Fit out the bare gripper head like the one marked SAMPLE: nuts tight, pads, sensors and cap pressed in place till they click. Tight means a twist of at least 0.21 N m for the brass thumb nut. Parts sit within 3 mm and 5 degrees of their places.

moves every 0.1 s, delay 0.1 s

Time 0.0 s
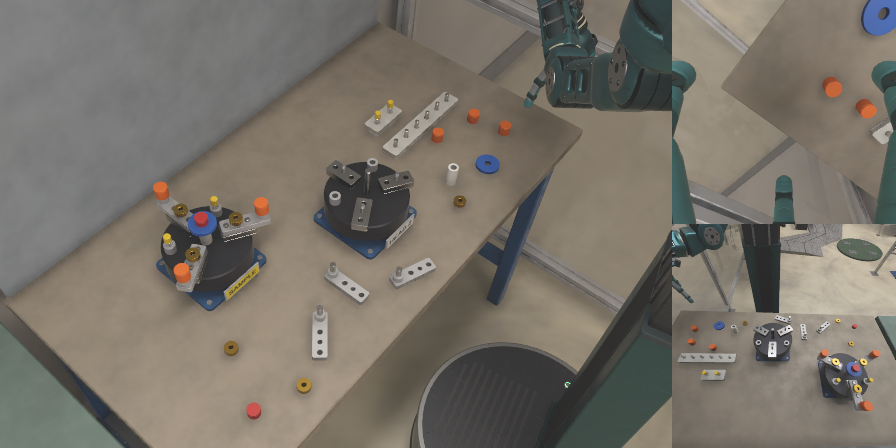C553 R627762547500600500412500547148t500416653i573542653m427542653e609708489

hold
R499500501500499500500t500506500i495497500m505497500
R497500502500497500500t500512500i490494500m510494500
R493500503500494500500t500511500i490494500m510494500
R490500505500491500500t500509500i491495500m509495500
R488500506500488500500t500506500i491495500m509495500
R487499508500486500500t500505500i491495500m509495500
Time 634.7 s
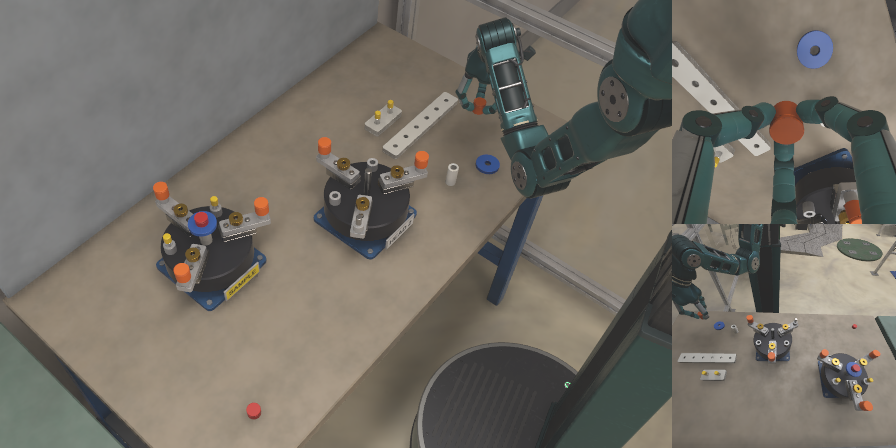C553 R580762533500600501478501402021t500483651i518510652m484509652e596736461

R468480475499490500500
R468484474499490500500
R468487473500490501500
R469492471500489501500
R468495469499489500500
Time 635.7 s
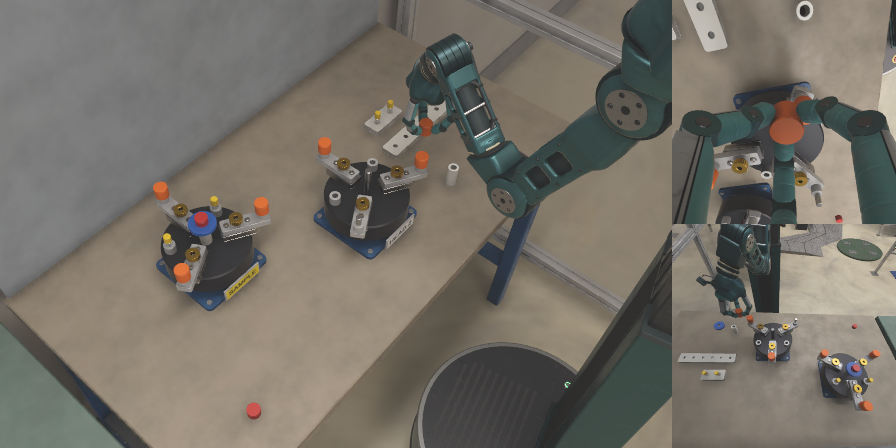C553 R547751503501600500517500401021t500483651i518510652m484509652e584737451

R471499467499489500500t501520489i473483482m526487483
R471499466499489500500i474484483m525487484
R472499465499488501500t501521489i472483482m527486482
R474499464500489501500t501520490i474484483m525487484
R476499463500489500500t501521488i472483481m527486481
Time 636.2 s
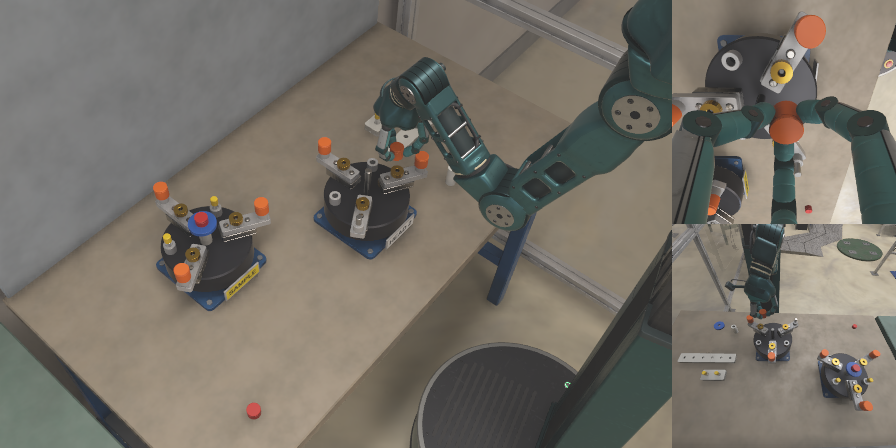C553 R531750485500600500537500407021t500483652i518510652m484509652e580737444

R478499462500489500500t501520490i474483483m525487484
R478499462499490500500i474483483m525487484
R480500465499491500500t501521488i473483481m527486481
R483500471499492500500t501520489i474483483m525487483
R486500478499494501500t501520489i474483483m525487483
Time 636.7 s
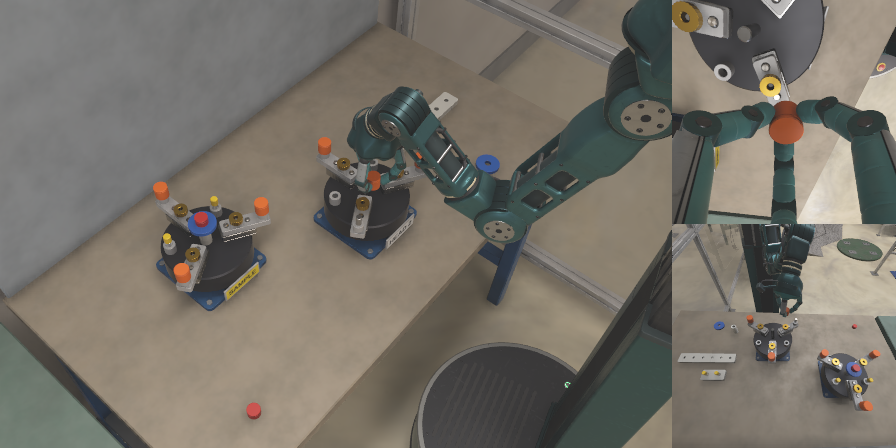C553 R519750466501600500554500416021t500483652i518510652m484509652e576737437

R490500483500495501500i474483483m525487484
R493500488500496500500i474483483m525487484
R495500491t501520490i474483483m525487484
R497500495499499500500t501520490i474483483m526487484
Rt501520490i474483483m526487484
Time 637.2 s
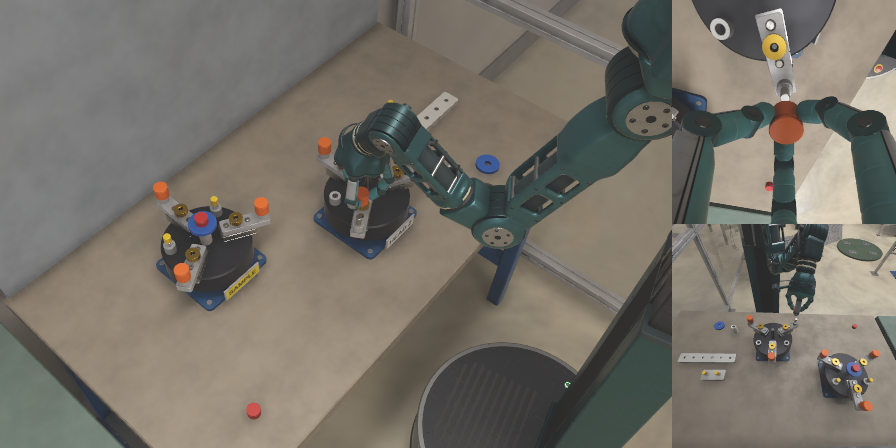C553 R514750457500600500561500421021t500483652i518510652m484509652e574736434

Rt501520489i474483483m526487483
Rt501520489i474483483m526487483
Rt501520489i474483483m526487483
R500503500i474483483m526487484
R500507500i474483483m526487484
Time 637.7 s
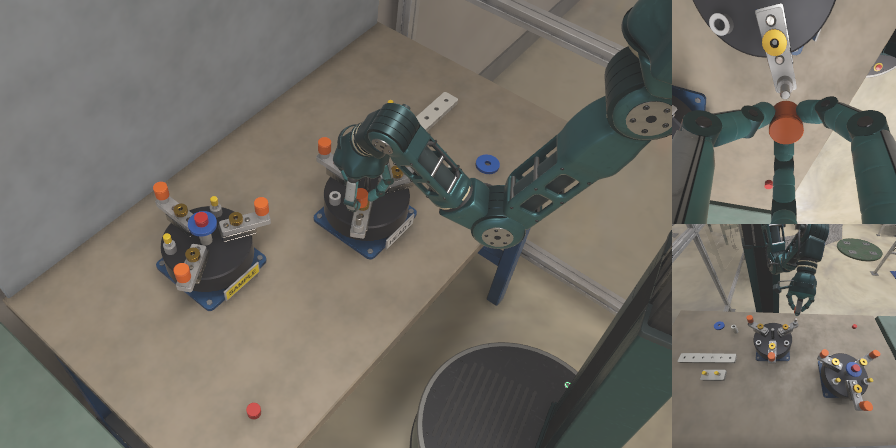C553 R514750457500600500561500421021t500483652i518510652m484509652e574736434

R500511500501500501500t501520490i474483483m526487484
R500513500t501520490i474483483m526487484
R500514500t501520489i474483483m526487483
R500514500t501520489i474483483m526488483
R499511500t501520489i474483483m526488483
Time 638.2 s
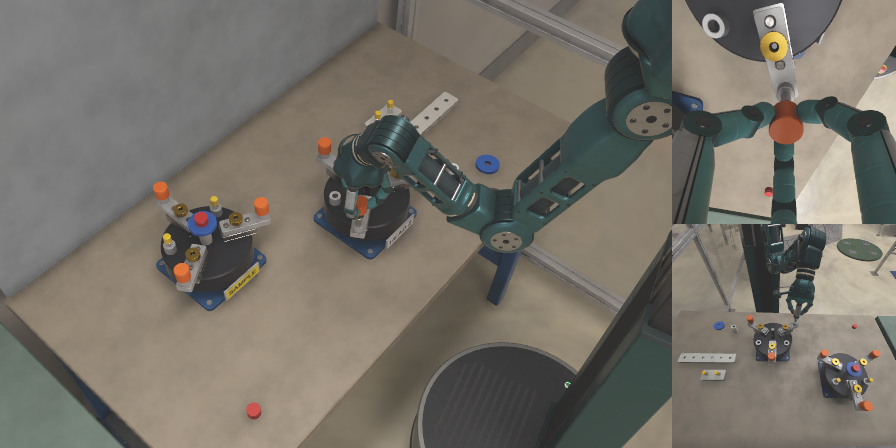C553 R514757457500600500561501421021t500483652i518510652m484509652e577738433

R500508500t501520489i474483483m526488483
R500504500t501520490i474483483m526488484
Rt501520490i475483483m526488484
R500500500t501520490i475483483m526488484
Rt501520489i475483483m526488483
Rt501520489i475483483m526488483
R500501500t501520489i475483483m526488483
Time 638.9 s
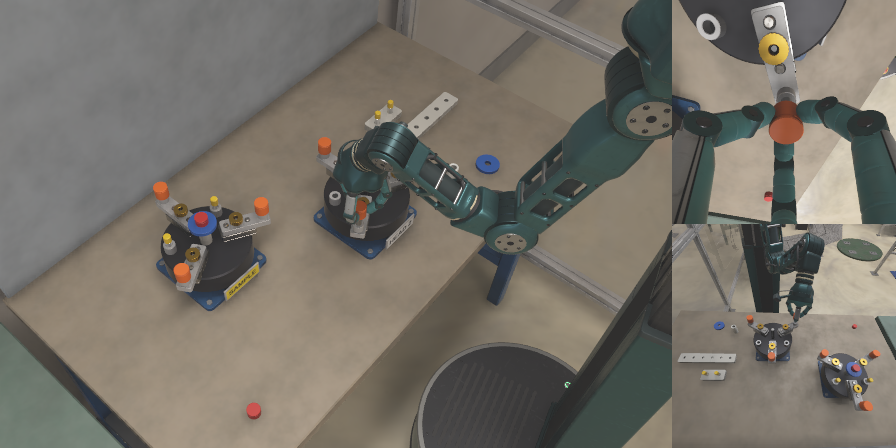C553 R514760457499600500561501421021t500483652i518510652m484509652e579738432

R500502499t501520490i474483483m526488484
R500504499t501520490i474483483m526488484
R500504499t501520489i474483482m526488483
R500505500t501520489i474483482m526488483
R500505500t501520489i474483482m526488483
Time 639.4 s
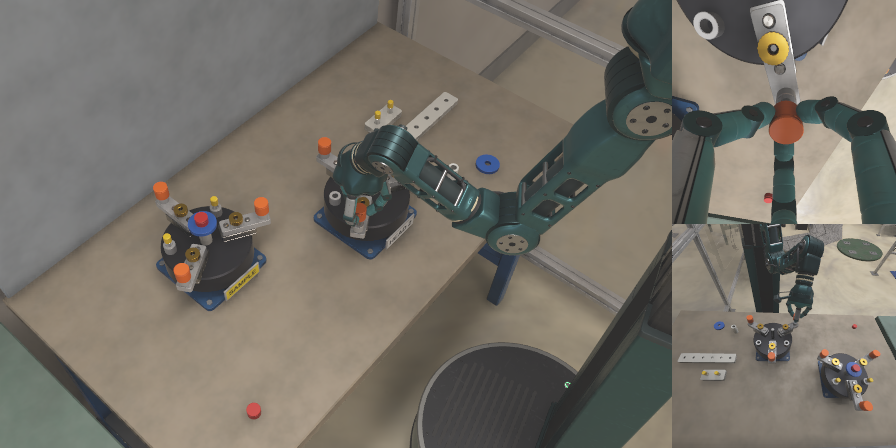C553 R514761456499600500561501421021t500483652i518510652m484509652e580739432

R500504500t501520490i474482483m526488484
R500503500t501520490i474482483m526488484
R500503500t501520489i474482482m526488483
R501504500t501520489i474482482m526488483
R501504500t501520489i474482482m526488483
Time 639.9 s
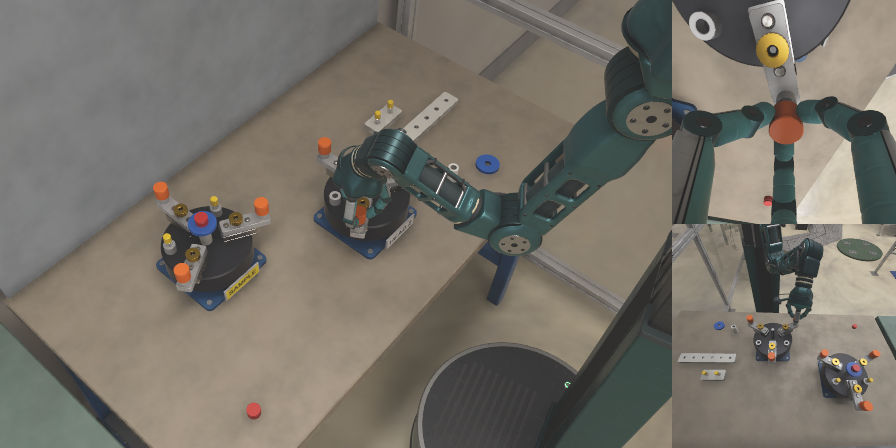C553 R514763456499600500561501421021t500483652i518510652m484509652e581739432

R500504500t501520490i474482483m526488484
R500504500t501520490i474482483m526488484
R500504500t501520489i474482482m525488483
Rt501520489i474482482m525488483
Rt501520489i474482482m525488484
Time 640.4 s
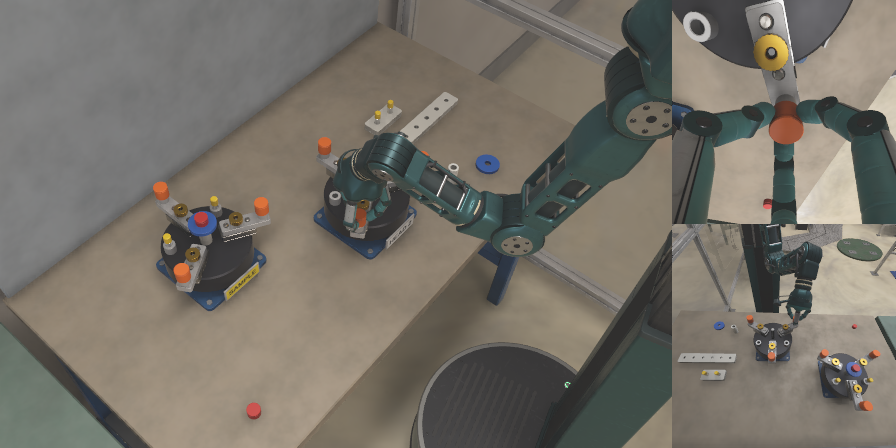C553 R514765456499600500561501421021t500483652i518510652m484509652e582739432

Rt501520489i474482482m525488484
Rt501520489i474482482m525488484
Rt501520489i474482482m525488484
R500502500t501520489i474482482m525488484
R500503500t501520489i474482482m525488484
R500504500t501520489i474482482m525488484
R500504500t501520489i474482482m525488484
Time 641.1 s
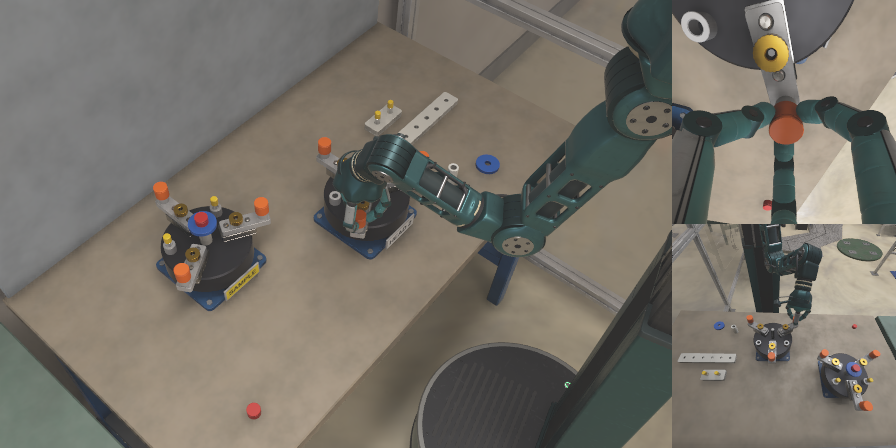C553 R514766456499600500561501421021t500483652i518510652m484509651e583739432

R500505500t501521489i472481481m527487483
R500505500t501524486i469479477m530485479
R500507500t501526484i467478473m533484476
R500508500t501528483i465477472m534483475
R501508500t501527483i465477472m534483474
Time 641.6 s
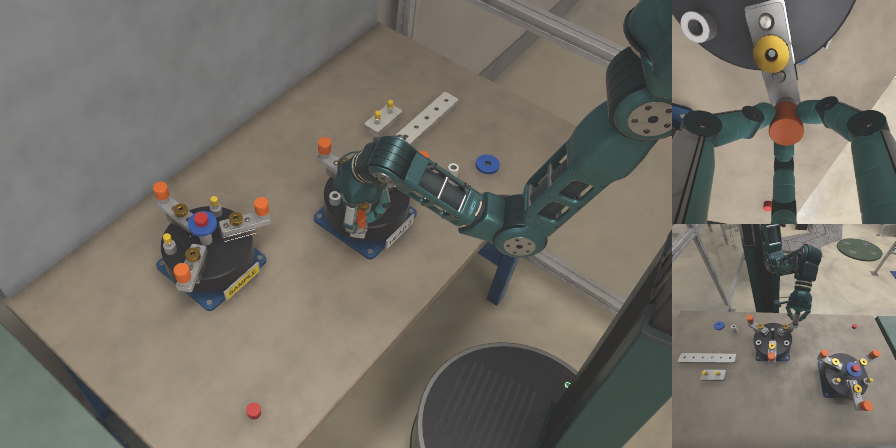C553 R514767456499600501561501421021t500483651i518510651m484509651e583739432

Rt501527483i466478473m534483474
Rt501527484i466478474m534483475
Rt501527484i466478474m534483475
Rt501527484i466478474m534483475
R500505500t501527483i466478473m534483475
R500503500t501527483i466478473m534483475
R500501500t501527483i466478473m534483475
R501499500t501527483i466478473m534483475
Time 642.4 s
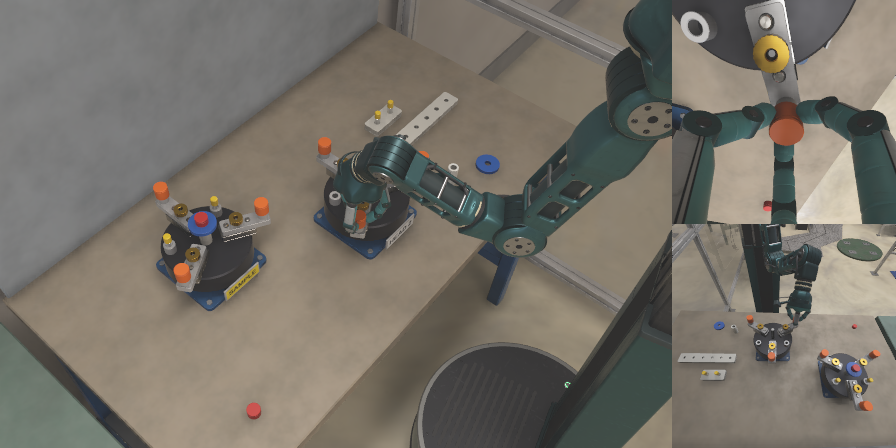C553 R514767456499600501561501421020t500483651i518510651m484509651e583739432

R501498500t501527483i466478473m534483475
R501497500t501525486i468479476m532485478
Rt501526484i467478474m533484476
Rt501527483i465477471m534483474
Rt501527483i465477471m534483474
Rt501527483i465477471m534483474
R501499500t501527483i465477471m534483474
Rt501527483i465477471m534483474
Rt501527483i465477472m534483475
Rt501527483i465477471m534483474
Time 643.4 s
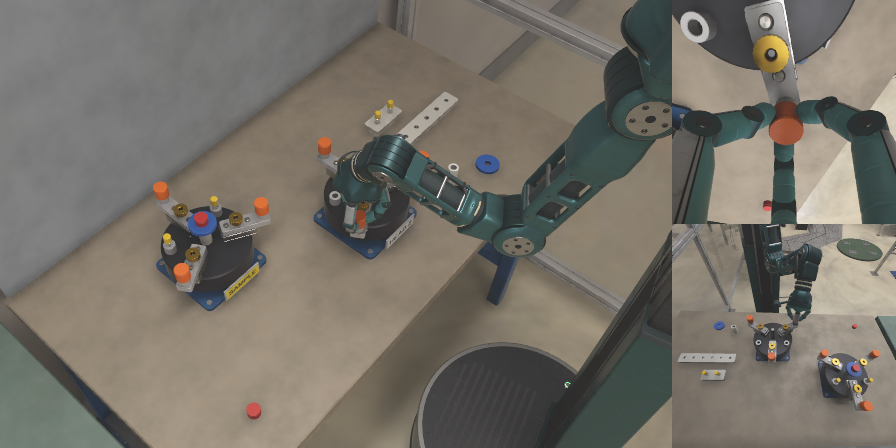C553 R514766456499600500561501421021t500483651i518510651m484509651e583739432

R501500500t501527483i465477471m534484474
Rt501527483i465477471m534484474
Rt501527483i466477472m534484475
Rt501527483i465477471m534484474
R500500500t501527483i465477471m534484474
Rt501527483i465477471m534484474
Rt501527484i466478473m534484475
Rt501527483i466477472m534484475
Rt501527483i465477472m534484475
Rt501516492i479486487m521490488
Rt500502499i498498499m502499499
Rt500499500i501500500m499500500
Rt500499500m499501500
Rt500499500i501501500m499501500
Rt500498500i501501500m499501500
Rt500492500i506503500m494503500
Rt500491500
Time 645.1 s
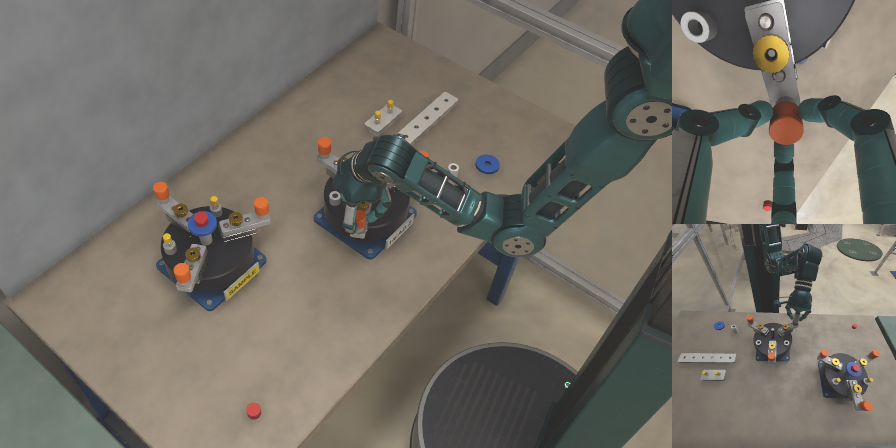C553 R514766456499600500561501421027t500480652i520512652m481511652e583739432

Rt500494500i504502500
Ri501500500
hold
hold
R500494500
R500489500
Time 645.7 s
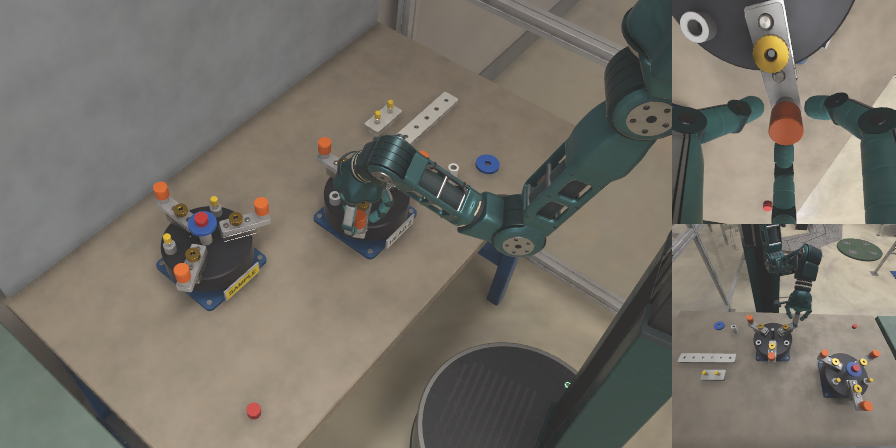C553 R514766456499600500561501421040t500472652i525514652m476514652e583739432

R499485500
R499482501
R500477503
R500474508500501499500
R500480522500504500500
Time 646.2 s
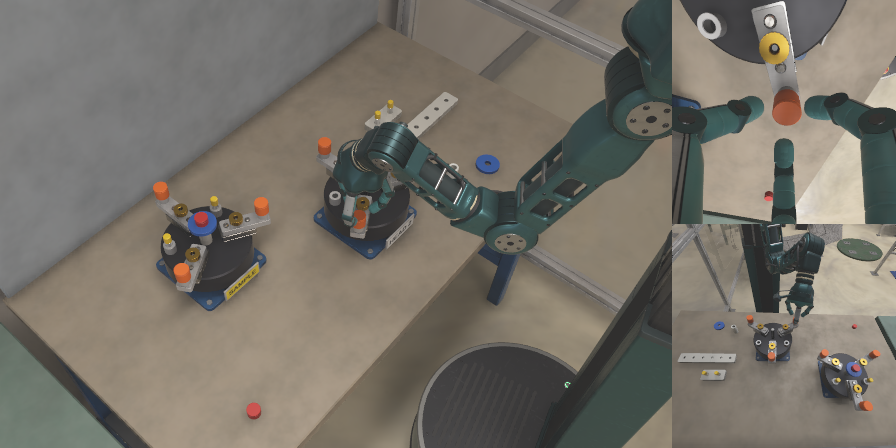C553 R514758457499600501561501421040t500472652i525514652m476514652e579738433

R499490537500507500500
R499498544499508500500
R499500546500508500500
R500500546500508500500
R501499545500508500500
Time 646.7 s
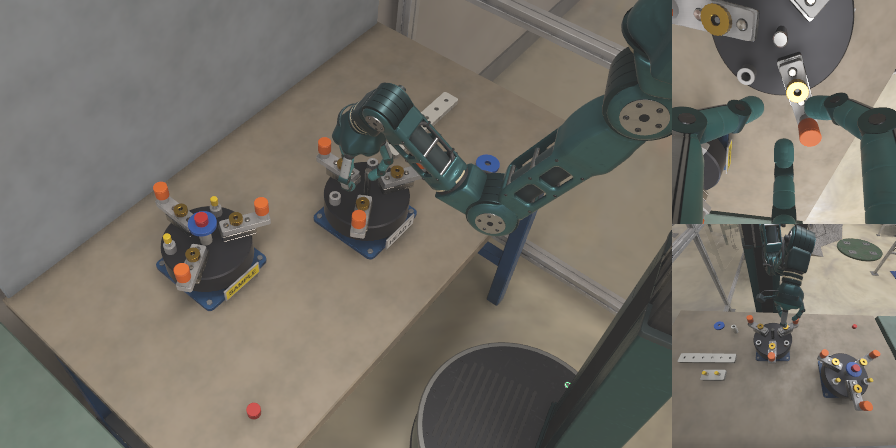C553 R513753475499600500552500415040t500472652i525514652m476514652e572734441

R502500545501508500500
R503501546501508500500
R505503545500508500500
R507504544500508500500
R508505544501507500500
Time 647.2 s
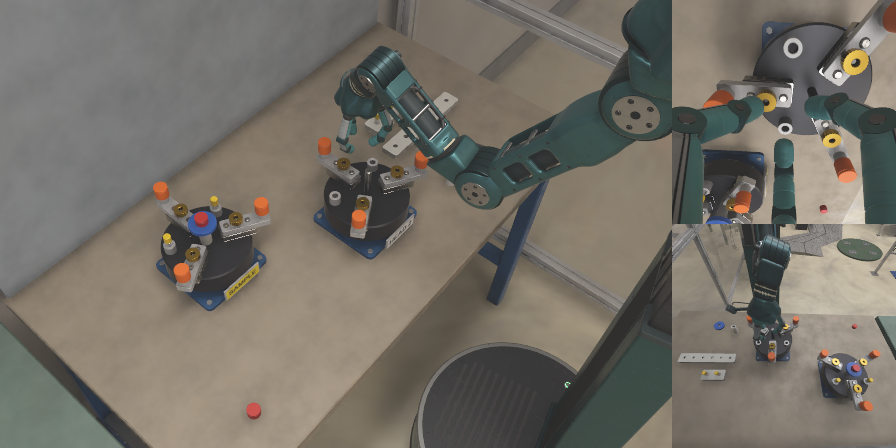C553 R515753499500600499539499408040t500472652i525514652m476514652e569730452

R509505544501506500500
R510504545501506500500
R511504545501506500500
R512505545501506500500
R512505545501506500500
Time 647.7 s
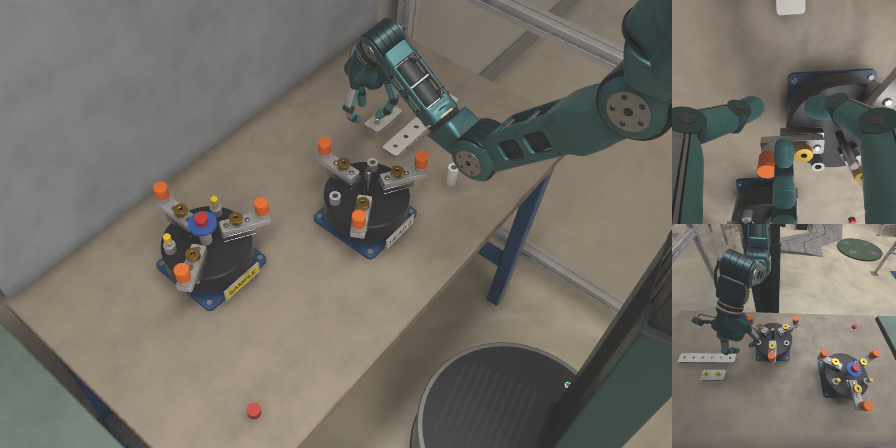C553 R519756522500600499528499404040t500472652i525514652m476514652e568724464

R512506545501506501500
R511507543500506501500
R509506538500506500500
R507504532501505500500
R506503524501503500500
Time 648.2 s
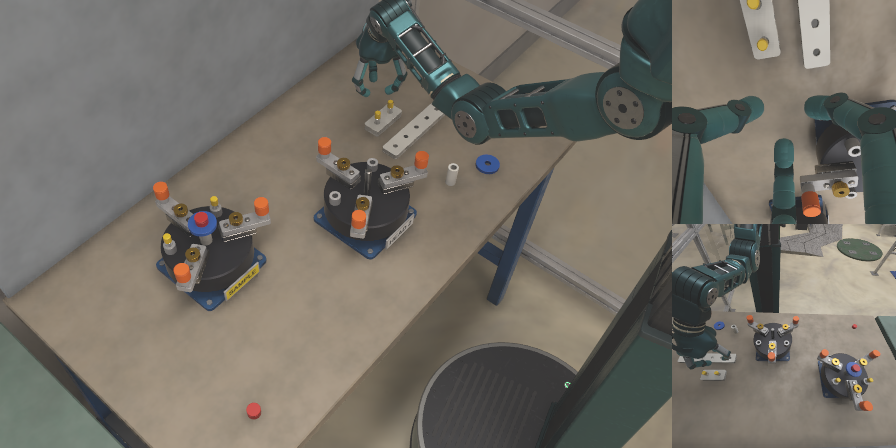C553 R525759545500600499517499401040t500472652i525514652m476514652e568714478

R506502518501502500500
R504501513501502500500
R503501509
R501501505
hold
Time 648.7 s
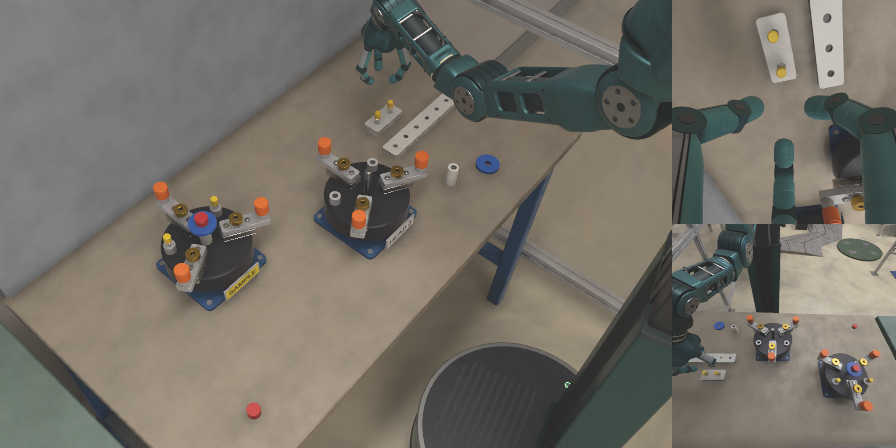C553 R528760555500600500513500401040t500472652i525514652m476514652e568708484

hold
hold
hold
R500504500e500505500
R500512500e500513500
R500520500e501521500
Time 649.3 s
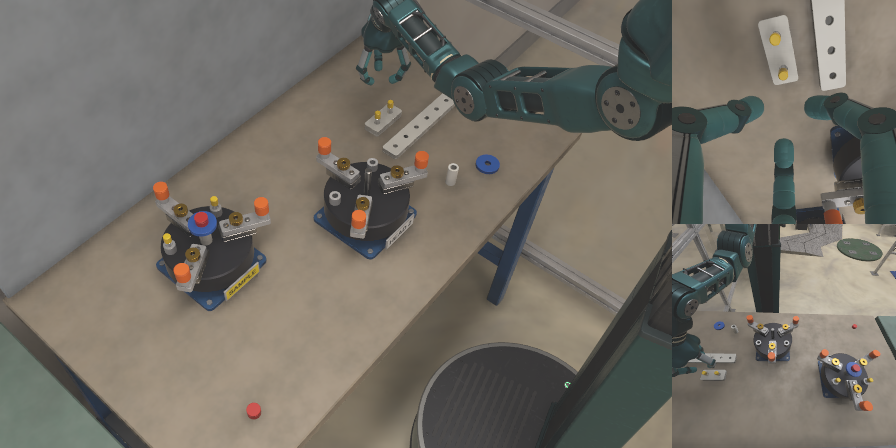C553 R528762555500600500513500401040t500472652i525514652m476514652e568709484

R500526500e501524499
R500528500e501524499
R500526500e500523500
R500523500e500523500
R500521500e500523500
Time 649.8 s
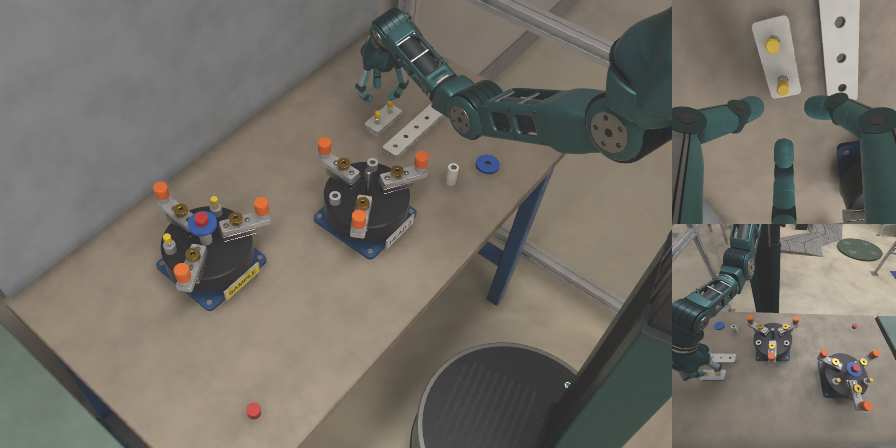C553 R528775555500600500513500401040t500472652i525514652m476514652e568720484

R500516500e500522500
R500508500
R500502500
hold
hold
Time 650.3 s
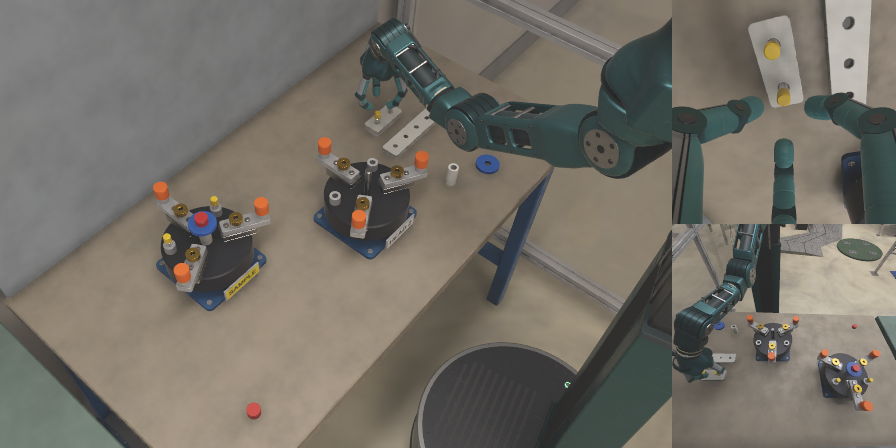C553 R528781555500600500513500401040t500472652i525514652m476514652e568728484

hold
R500504500
R500509500
R500514501
R500517501
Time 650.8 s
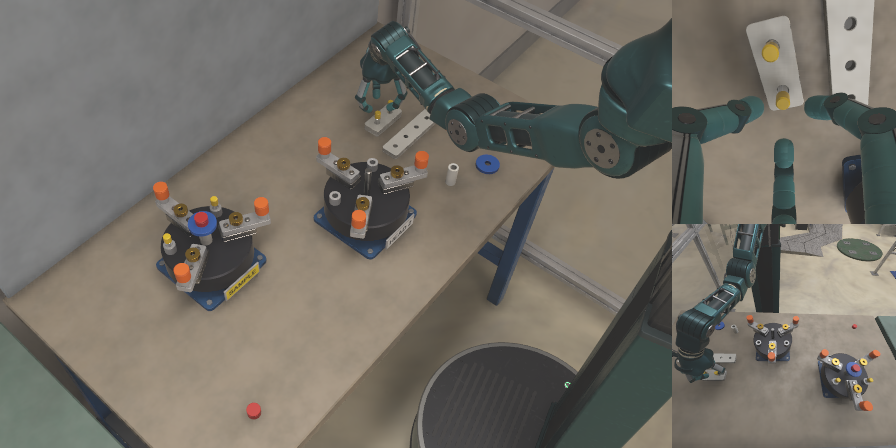C553 R528783555500600500513500401040t500472652i525514652m476514652e568728484

R500518501
R500518500
R500514500
R500510500
R500505500
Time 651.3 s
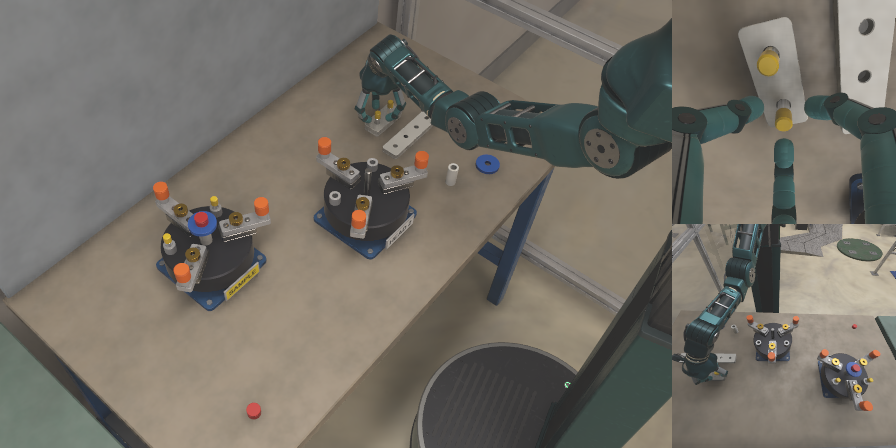C553 R528792556500600500513500401040t500472652i525514652m476514652e568728484

hold
R500500500
hold
Rt500502500i498499500m501499500
Rt500504500i497498500m503498500
Rt500504500i497498500
Rt500504500i497498500m503498500
Rt500504500i496498500m503498500
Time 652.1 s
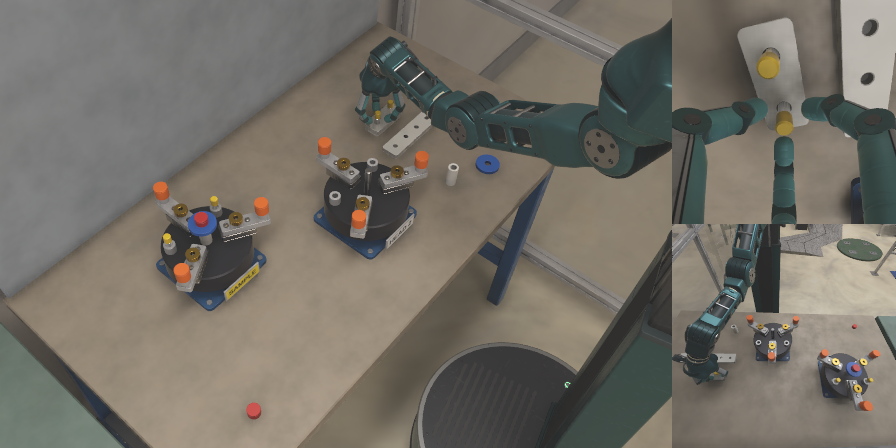C553 R528792556500600500513500401033t500476652i522513652m478513652e568728484

Rt500504500m503498500
Rt500504500i496498500m503498500
Rt500504500i496498500m503498500
Rt500504500m503498500
Rt500504500i496498500m503498500
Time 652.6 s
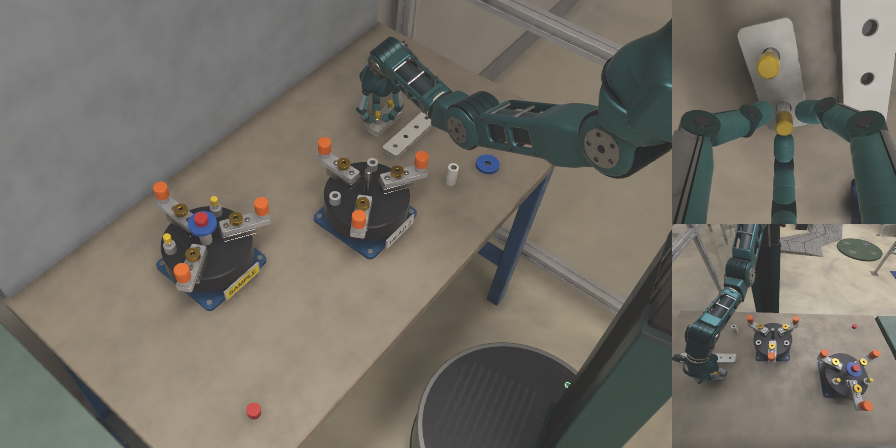C553 R528792556500600500513500401022t500482652i517510652m482510652e568728484

Rt500504500i496498500m503498500
Rt500504500i496498500m503498500
Rt500504500i496498500m503498500
Rt500499500i496498500m504498500
Rt500501499i499499499m501500499
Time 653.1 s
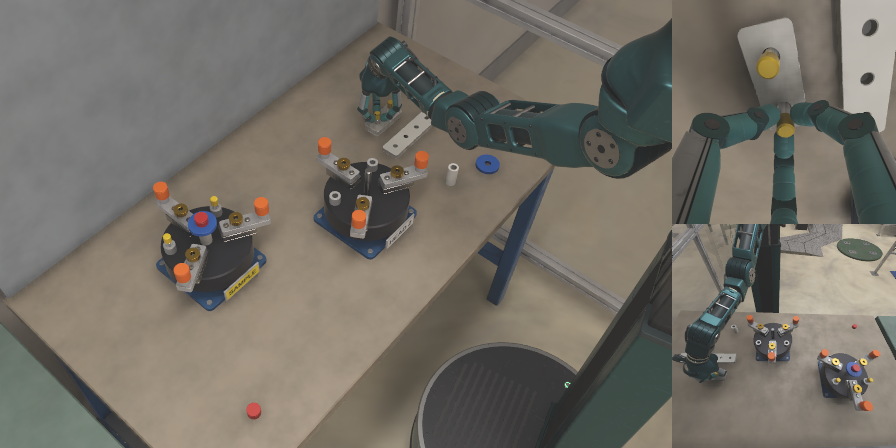C553 R528792556500600500513500401013t500487653i513507653m486508652e568728484

Rt500512494i485492491m514492492
Rt500523486i473484479m526485480
Rt500529481i466480470m534480471
Rt500527482m533481472
Rt500524484i470482474m531482475
Rt500518489i476486482m524486482
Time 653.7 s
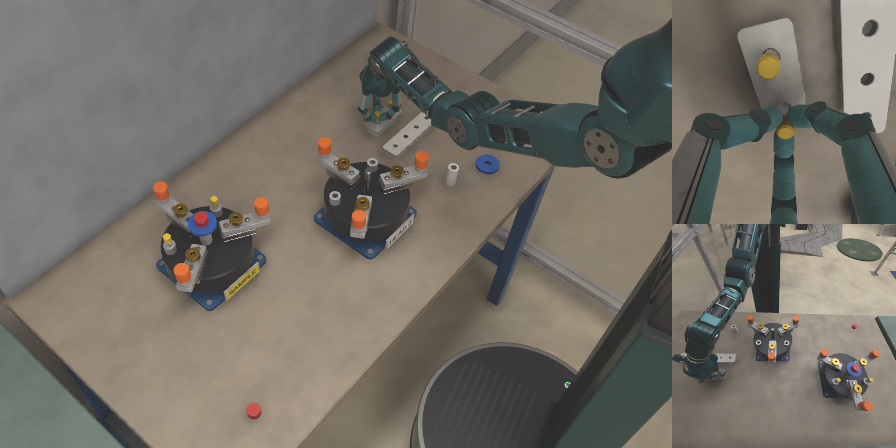C553 R528793556500600500513500401008t500489651i510506651m488507651e568728484

Rm524486483
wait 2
R500496500
R500491500
R500486500
R500482499
R500476498
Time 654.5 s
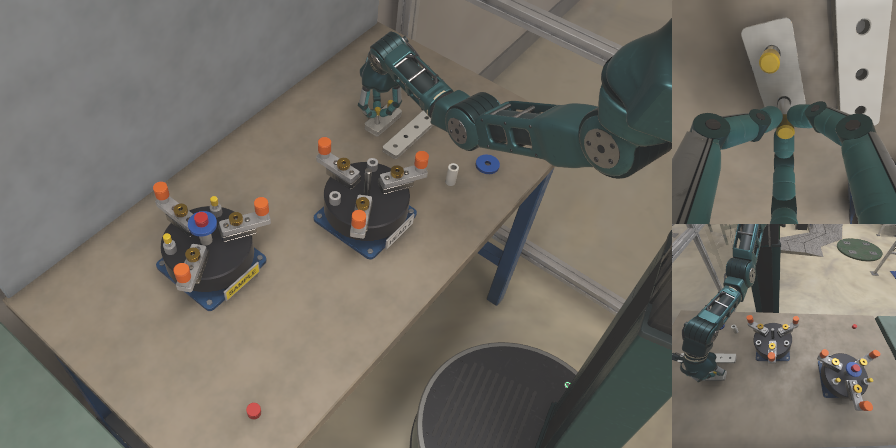C553 R528788556500600500513500401008t500489651i511506651m488507651e568728484

R499471496
R495467488500499500500
R491465479500497500500t500520489i474485481m526485481
R490466472499496500500t500522486i471484477m529483477
R489468469499496500500t500525483i469482473m532481473
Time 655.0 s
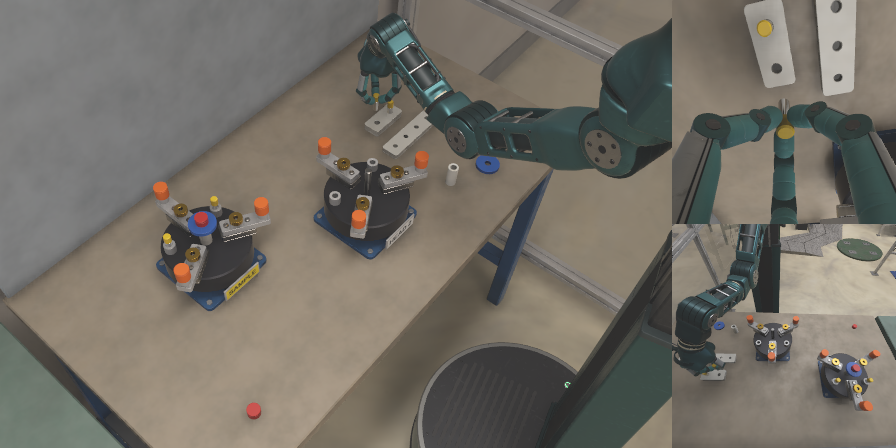C553 R525772549500600501515501401008t500489651i511506651m488507651e567731481

R489470467499496500500t500526482i467481471m533481471
R488471466499496499500
R488473464499495499500
R487477462500494500500
R487483460500494500500
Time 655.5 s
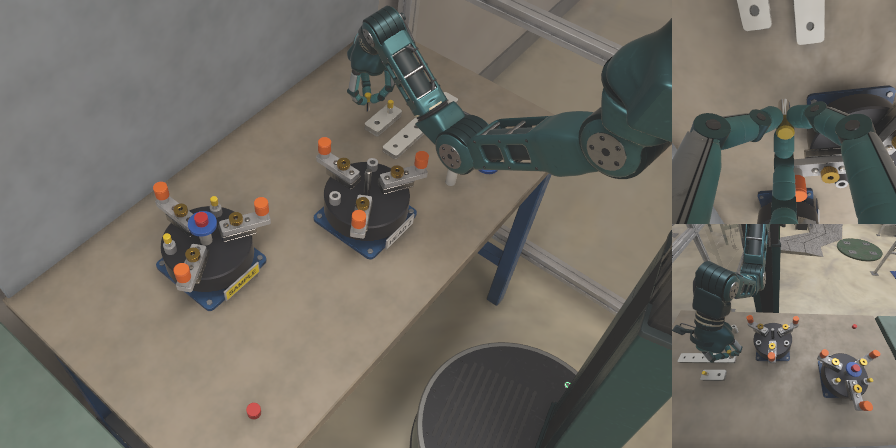C553 R520757531500600500523500403008t500490651i510506651m488507651e563734475

R486487458499493499500
R485492457499492499500
R485496457499492500500
R486498458499492500500
R487500459499492500500
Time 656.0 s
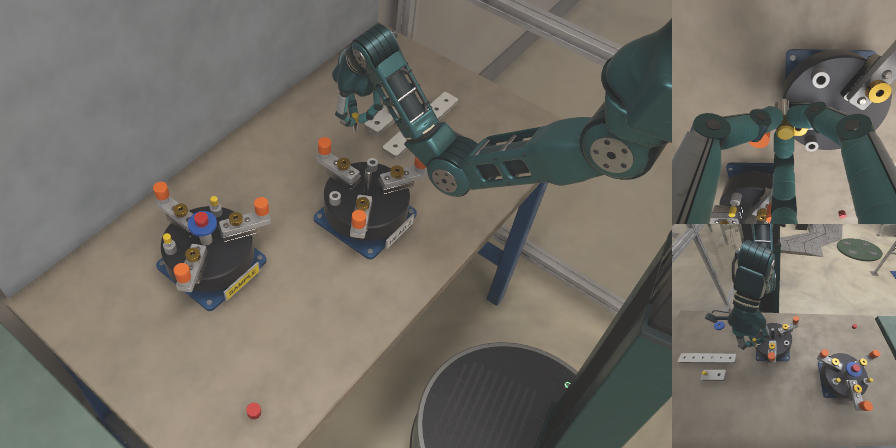C553 R512752509499600500536501407008t500490651i510506651m488507651e559738464

R487501458500492500500
R487502458500493500500t500525483i468482472m533480471
R487505462499493500500
R488508469499494499500
R491509476499496500500
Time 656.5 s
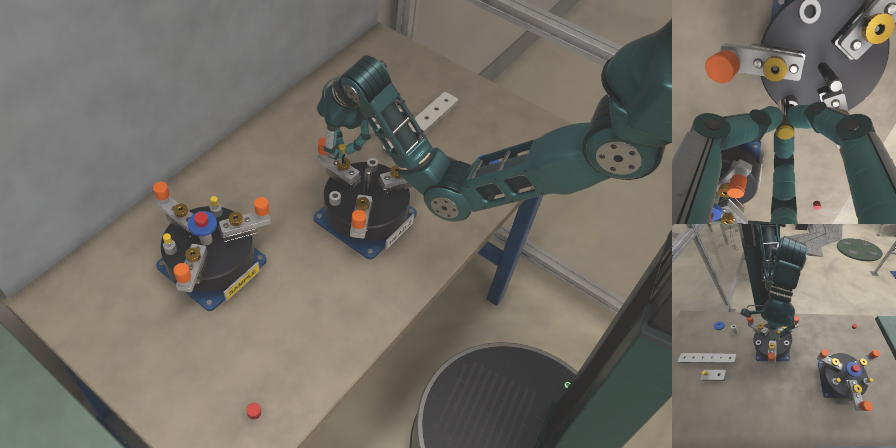C553 R505753488499600500549500413008t500490651i510506651m488507651e557742453

R493507482500497500500
R495505487500497500500
R497504490
R498502495
hold
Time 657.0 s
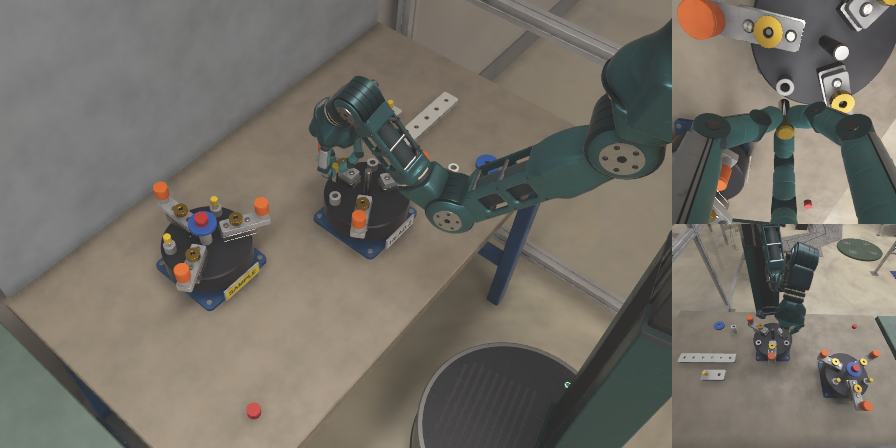C553 R503756480500600500553500415008t500490651i510506651m488507651e557744448

hold
hold
R501503500498500500500
R501508500497500500500
R501512501497500500500i467483472m533480471
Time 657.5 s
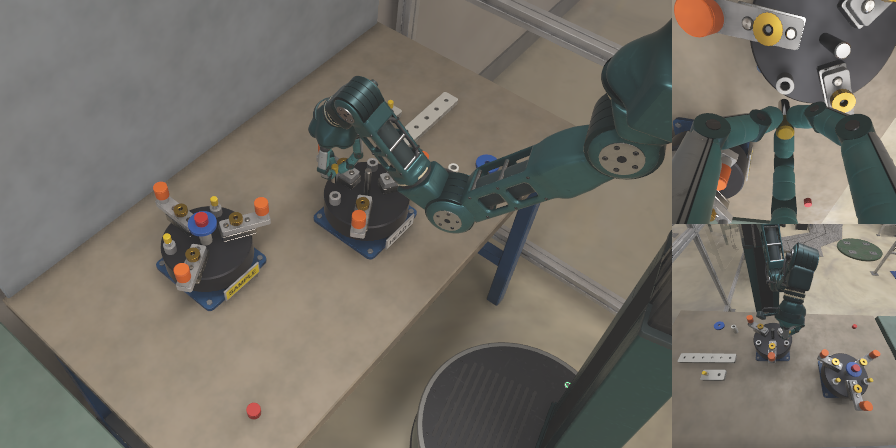C553 R502757480500600498553499415008t500490651i510506651m488507651e557744448

R501515501497499500500t499525483i467483472m533480471
R501516500t499525483i467483472
R501516500498500500500t499525483i467483472
R500513500t499525483i467483472m533480470
R501510500t499525483i467483472m533480470
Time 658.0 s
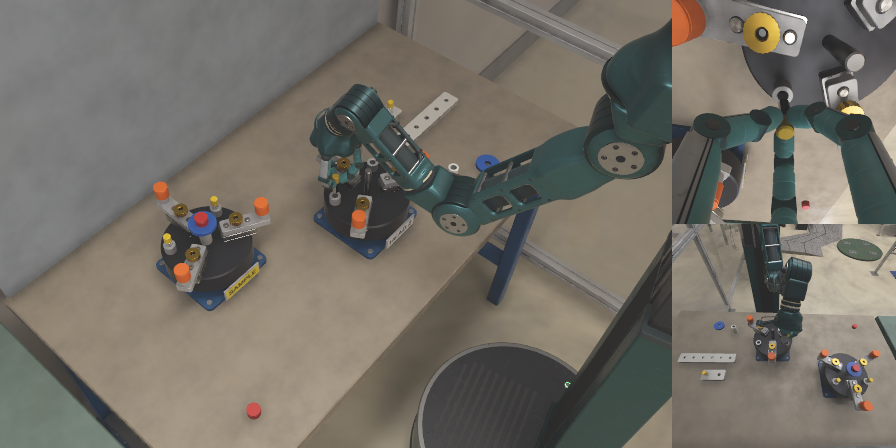C553 R503765480500600494553495415008t500490651i510506651m488507651e560746448

R501506500t499525483i467483472m533480470
Rt499525483i467483472m533480470
Rt499523486i470484476m531481474
Rt499517490i476488483m525484481
Rt499517490i476488483m525484481
R499500500t499517490i476488483m525484481
R499501501t499517490i476488483m525484481
R499501501t499518490i476488483m525484481
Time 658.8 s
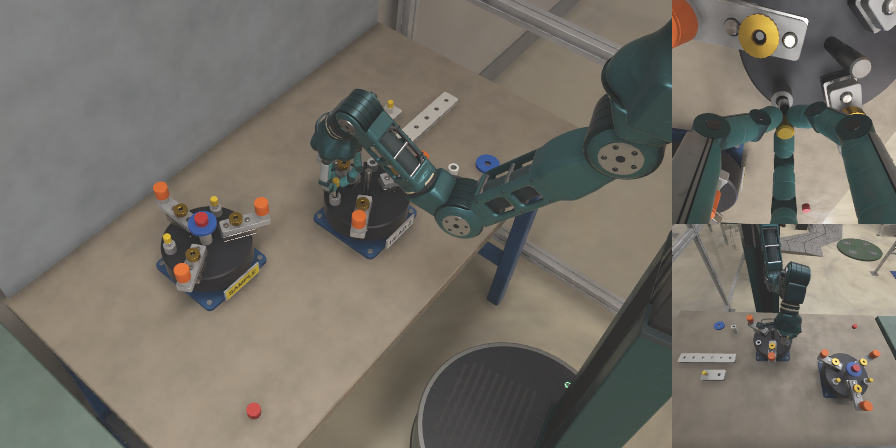C553 R503767480500600494553495415008t500489651i510506651m487507651e562747447

R500502500t499518490i476488483m525484481
R500503500t499518490i476488483m525484481
R500504500t499518490i476488483m525484481
R500503500t499518490i476489483m525484481
R500503499t499518490i476489483m525484481
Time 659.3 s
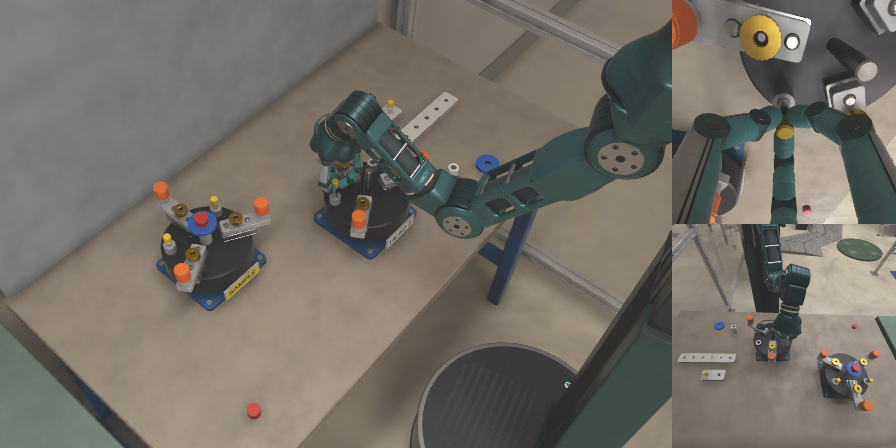C553 R503768480500600494553495415008t500489651i510506651m487507651e562747447

R499504499t499518489i476489483m525484481
R499504499t499518489i476489483m525484481
R500504499t499518489i476489483m525484481
R500503500t499518490i476489483m525484481
R500504500t499518490i475489483m525484481
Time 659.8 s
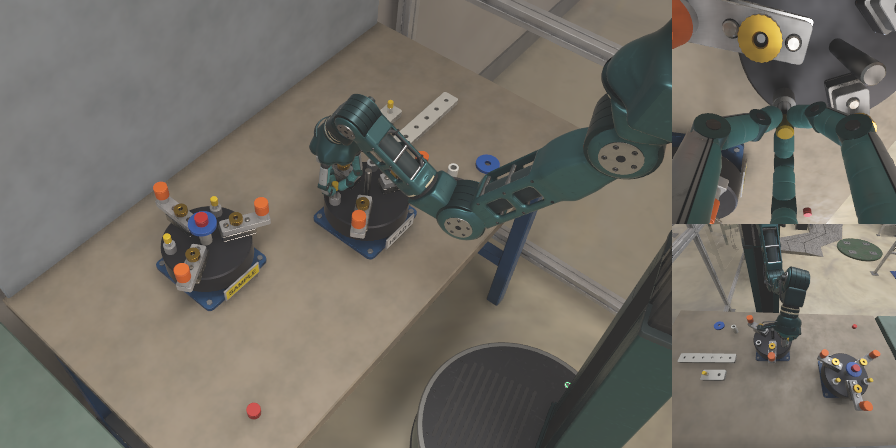C553 R503770480500600494553495415008t500489651i510506651m487507651e563748447

R500503500t499518490i475489483m525484481
R500502500t499518490i476489483m525484481
Rt499518490i476489483m525484481
Rt499518489i476489483m525484481
Rt499518489i476489483m525484481
Rt499518489i476489483m525484481
R500501500t499518490i475489483m525484481
R500503500t499518490i475489483m525484481
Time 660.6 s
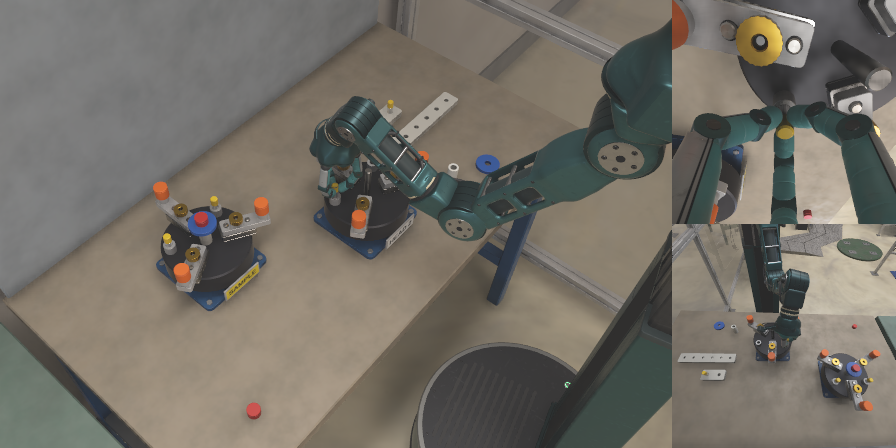C553 R503771480500600494553495415008t500489651i510506651m487507651e563748447

R500504500t499518490i476489483m525484481
R500504500t499518489i476489483m525484481
R500504500t499518489i476489483m525484481
R500505500t499519488i474488481m526483479
R500506500t499521486i471486478m530481475
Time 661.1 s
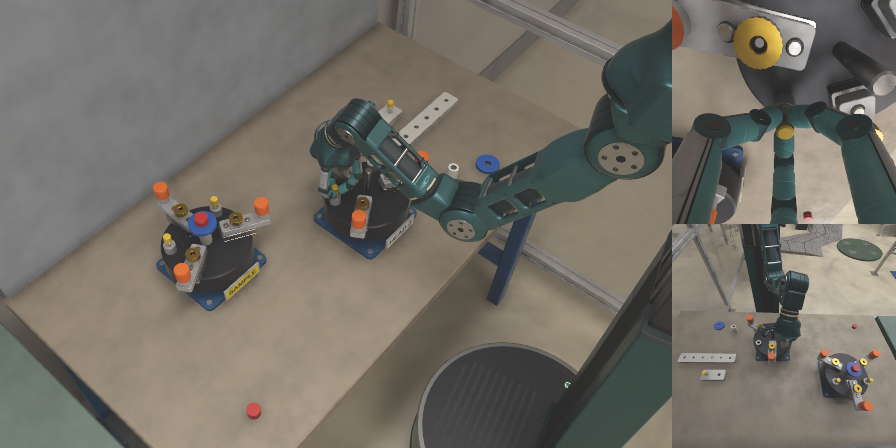C553 R503773480500600494553495415008t500489651i510506651m487507651e564749446

R500507500500500500500t499524485i468485475m532480472
Rt499525484i467484473m534479470
Rt499525484i467484473m534479470
Rt499525484i467484474m533479471
Rt499525484i467484474m533479471
Rt499524484i468484474m533479471
R499505500t499524484i468484474m533479471
R499503500t499524484i468484474m533479471
R500501500t499525484i468484473m533479470
